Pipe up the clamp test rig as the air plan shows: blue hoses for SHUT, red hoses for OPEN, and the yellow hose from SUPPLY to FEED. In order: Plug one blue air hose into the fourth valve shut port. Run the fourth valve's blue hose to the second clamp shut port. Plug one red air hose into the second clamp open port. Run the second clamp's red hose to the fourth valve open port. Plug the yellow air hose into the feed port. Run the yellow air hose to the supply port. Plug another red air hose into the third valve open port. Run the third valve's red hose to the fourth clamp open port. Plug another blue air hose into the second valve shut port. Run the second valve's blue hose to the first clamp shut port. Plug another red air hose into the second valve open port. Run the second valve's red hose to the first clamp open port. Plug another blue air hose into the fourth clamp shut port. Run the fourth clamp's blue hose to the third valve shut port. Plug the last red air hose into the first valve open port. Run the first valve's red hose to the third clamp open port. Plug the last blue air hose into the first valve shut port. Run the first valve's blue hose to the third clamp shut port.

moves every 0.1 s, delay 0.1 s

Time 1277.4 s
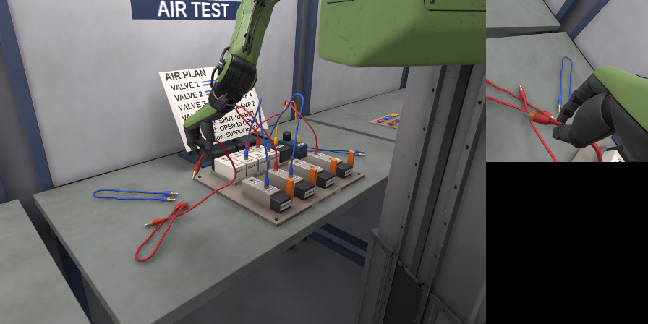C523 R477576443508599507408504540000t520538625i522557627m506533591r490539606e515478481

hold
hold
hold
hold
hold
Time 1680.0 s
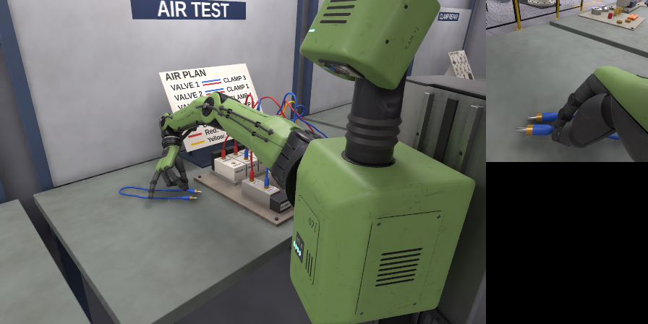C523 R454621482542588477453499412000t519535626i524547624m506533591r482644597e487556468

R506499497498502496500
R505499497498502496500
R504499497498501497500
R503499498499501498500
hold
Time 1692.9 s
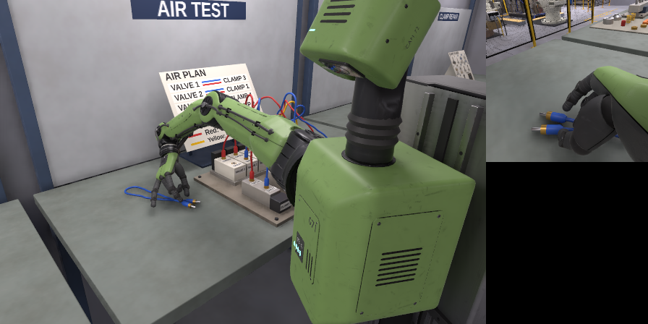C523 R457621472553579470458493409005t513537622i521580626m505534591r482644597e486555467

R503498498498500499500
hold
R501500499
hold
hold
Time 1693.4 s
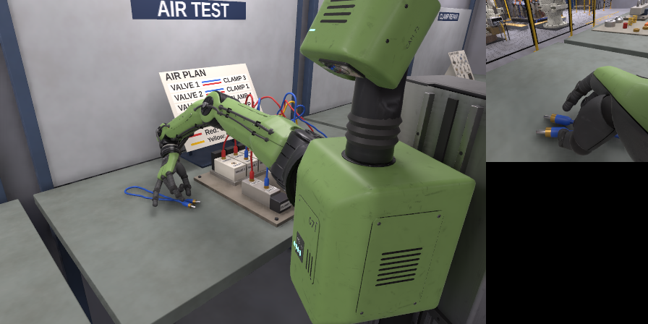C523 R459620472554578468459492409005t513537622i521580626m505534591r482644597e487555467

hold
Rt502501502i500489500
Rt505500503i501492502
Rt505500502i501492501
Rt503500501i500490500
Ri499487498
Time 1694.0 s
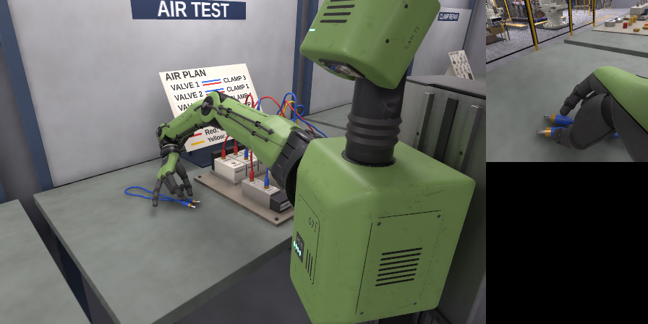C523 R459620471554578468459492409002t518536625i522571627m505534592r482644597e487555467

hold
hold
Ri500499500
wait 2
R501498500
R501493500
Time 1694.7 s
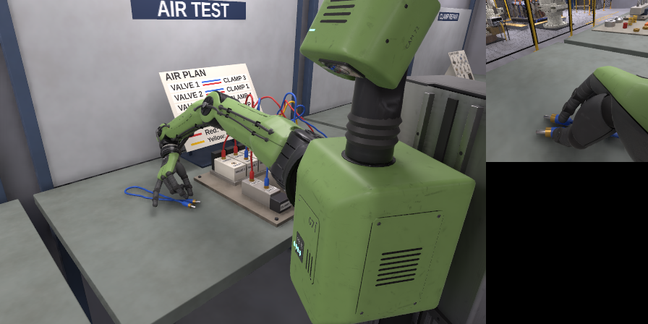C523 R459620472554578468459492409000t519536625i521560625m506533591r482644597e487555467

R500486500e500487500
R500480499e500482500
R500474499e500478500
R501472499e500477500
R501474499e500478500
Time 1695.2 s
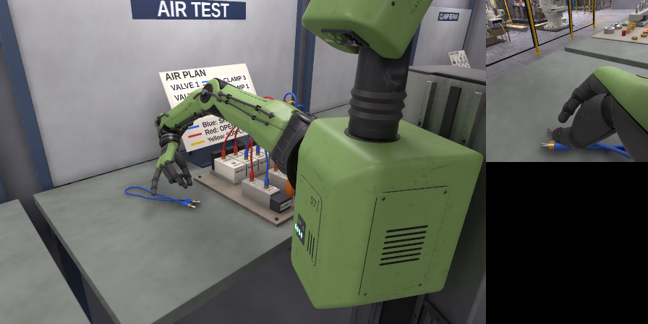C523 R458610472554578468459492409000t519536625i521560625m506533591r482644597e487547467

R501476499e500478500
R501477499e500478500
R501477499e500478500
R501477499e500478500
R501477499e500478500
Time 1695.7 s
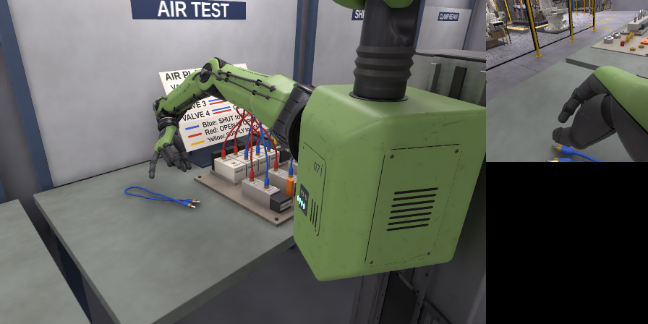C523 R458597472554577468459491409000t519536625i521560625m506533591r482644597e487534467

R501479499e500479500
R501484499e500480500
R501491499
hold
hold
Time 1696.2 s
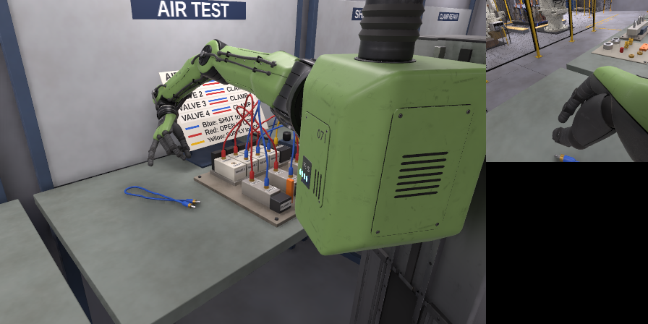C523 R459589471554578468459492409000t519536625i521560625m506533591r482644597e487524468

hold
hold
hold
Rt500502500i500504500
hold
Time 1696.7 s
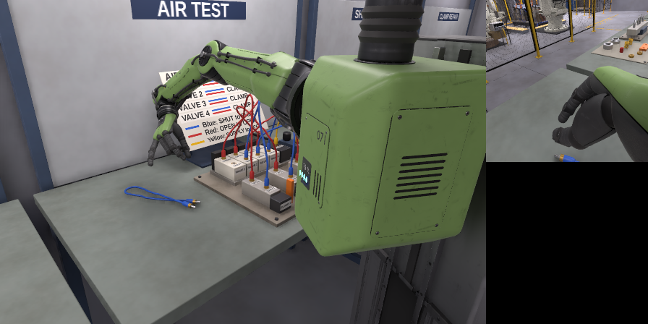C523 R459589472554578468459492409000t519536625i521560625m506533591r482644597e487524468

Ri500503500
hold
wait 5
R500501499
R499503499501501501500
R499505499
